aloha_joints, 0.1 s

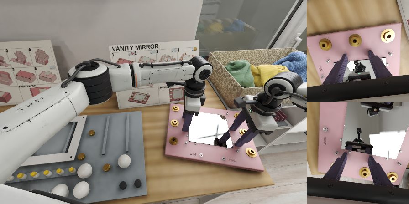R joints 83 47 -94 93 -94 81 -49, 486 -244 35, -2 2 -100, 99 11 -2, 60. L joints 80 -1 -89 60 84 -87 -25, 503 -39 37, -6 -2 -100, 100 7 -6, 60. Torso joints 305. Base. Camera 148 19 514, 67 16 -73, 23 -97 0
[1.403, -0.009, -1.552, 1.056, 1.472, -1.516, -0.439, 0.47, 1.454, 0.816, -1.646, 1.632, -1.634, 1.415, -0.858, 0.47, 0.305, 0.000, 0.000, 0.000]

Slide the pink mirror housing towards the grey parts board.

[1.413, -0.006, -1.544, 1.065, 1.477, -1.528, -0.435, 0.47, 1.466, 0.820, -1.639, 1.637, -1.625, 1.430, -0.858, 0.47, 0.305, 0.000, 0.000, 0.000]
